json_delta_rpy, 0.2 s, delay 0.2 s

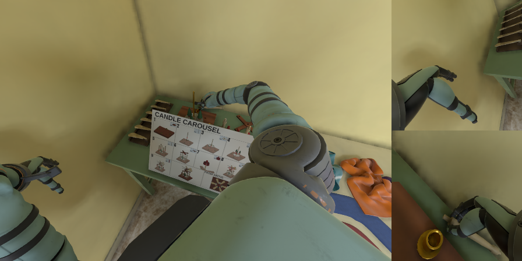R 562 -562 18, 22 5 -97, 70 -71 12, 15, tips 12 25 104, 21 52 105, 5 53 105. L 441 154 227, 0 0 -100, -100 0 0, 81, tips 13 10 103, 18 -89 104, 3 -90 105. Base. Head -41 49. Camera 86 -54 627, 44 -43 -78, -66 -75 4

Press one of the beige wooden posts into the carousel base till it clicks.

{"right": {"position": {"x": -4.7, "y": -3.5, "z": -0.8}, "rotation": {"roll": 0.0, "pitch": 0.0, "yaw": -1.4}, "grip": 0.00}}
